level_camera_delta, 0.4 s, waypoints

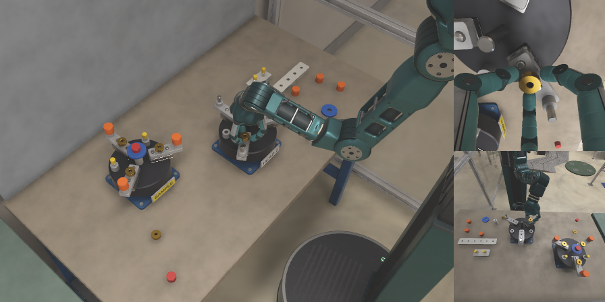R 64 1084 878, -2 100 -1, 28 0 -96, 31, tips 0 -24 152, 21 12 153, -21 12 152. Camera 1221, 1 80 60, 100 -1 0

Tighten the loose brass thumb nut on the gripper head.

R500500499500501500494t500505500i495497500m504498500
